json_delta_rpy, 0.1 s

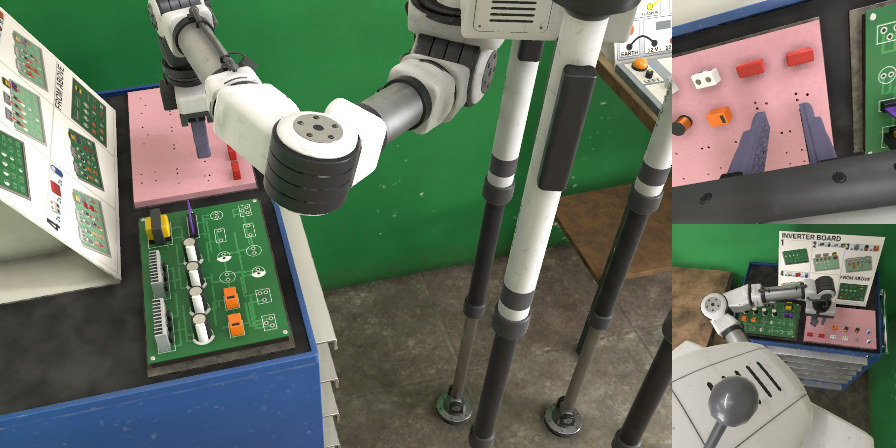R 617 28 1029, 0 1 -100, -32 95 1, 31. Base. Camera 308 914 1732, 8 -71 -70, -100 -10 -2

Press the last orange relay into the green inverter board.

{"arm": {"position": {"x": 3.3, "y": -10.7, "z": -0.3}}}
